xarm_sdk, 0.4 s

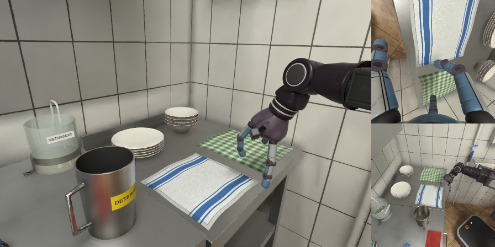R 595 268 967, 31 31 -90, 90 20 38, 123, tips 0 -97 140, 9 5 147, -88 51 136. Camera 60 466 1254, 94 -5 -35, -4 -100 2
arm.set_servo_cartesian([595.4, 268.4, 966.5, 157.1, -12.5, 107.9])
arm.set_gripper_position(738)
arm.move_thumb(0.0, -96.7, 139.6)
arm.move_index(8.9, 5.0, 146.5)
arm.move_middle(-88.2, 51.3, 135.6)

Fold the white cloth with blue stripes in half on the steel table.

arm.set_servo_cartesian([595.7, 267.8, 918.8, 157.1, -12.6, 107.9])
arm.set_gripper_position(735)
arm.move_thumb(0.0, -96.1, 139.7)
arm.move_index(8.7, 4.7, 146.2)
arm.move_middle(-88.4, 51.5, 135.4)
